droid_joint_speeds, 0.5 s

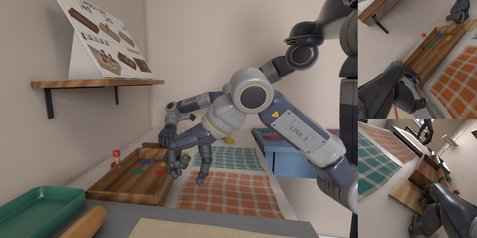R joints 20 64 -54 14 97 -86 -110, 595 -187 801, 0 20 -98, -4 98 20, 21, tips 16 22 106, 17 72 108, 6 44 74, -10 40 66, -21 39 59. L joints 11 9 8 119 23 -91 -29, 441 233 905, 10 -4 -99, -95 30 -10, 41, tips 15 -19 124, 23 -75 125, 6 -75 125, -10 -40 66, -22 -39 60. Torso joints 579. Base. Camera 359 670 1114, 22 -96 -17, -98 -22 -3

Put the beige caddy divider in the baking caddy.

[0.00, -0.03, -0.11, 0.08, 0.09, 0.06, 0.06, 0.77, 0.000, 0.000, 0.000, 0.000, 0.000, 0.000, 0.000, 0.000, 0.000, 0.000, 0.000, 0.000, 0.000, 0.000, 0.000, 0.00, -0.01, 0.00, -0.01, 0.00, 0.01, 0.00, 0.57, 0.000, 0.000, 0.000, 0.000, 0.000, 0.000, 0.000, 0.000, 0.000, 0.000, 0.000, 0.000, 0.000, 0.000, 0.000, 0.003, 0.000, 0.000, 0.000]
